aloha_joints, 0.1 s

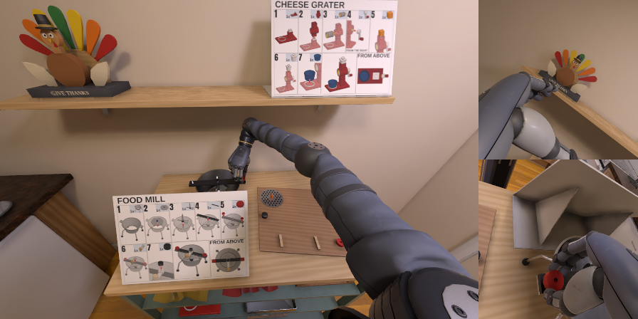R joints 85 26 -89 35 121 -103 -116, 607 -245 177, 0 0 -100, -62 78 0, 22, tips 15 26 124, 24 63 125, 6 64 125, -10 41 63, -21 40 57. L joints 16 46 55 140 83 -75 80, 373 330 550, 59 -80 -10, -78 -53 -33, 96, tips 15 12 123, 21 -106 124, 4 -106 125, -13 -107 122, -28 -104 102. Torso joints 799. Base. Camera 131 -33 647, 75 -31 -58, -39 -92 0
[0.287, 0.807, 0.962, 2.444, 1.445, -1.301, 1.388, 1.00, 0.015, 0.012, 0.123, 0.021, -0.106, 0.124, 0.004, -0.106, 0.125, -0.013, -0.107, 0.122, -0.028, -0.104, 0.102, 1.489, 0.446, -1.558, 0.613, 2.120, -1.805, -2.023, 0.23, 0.015, 0.026, 0.124, 0.024, 0.063, 0.125, 0.006, 0.064, 0.125, -0.010, 0.041, 0.063, -0.021, 0.040, 0.057, 0.799, 0.000, 0.000, 0.000]

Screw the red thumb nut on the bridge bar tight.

[0.291, 0.813, 0.957, 2.445, 1.442, -1.299, 1.396, 1.00, 0.015, 0.012, 0.123, 0.021, -0.106, 0.124, 0.004, -0.106, 0.125, -0.013, -0.107, 0.122, -0.028, -0.104, 0.102, 1.487, 0.647, -1.568, 0.919, 2.196, -1.487, -1.584, 0.08, 0.016, 0.035, 0.122, 0.023, 0.056, 0.124, 0.006, 0.058, 0.123, -0.010, 0.041, 0.061, -0.021, 0.040, 0.055, 0.798, 0.000, 0.000, 0.000]
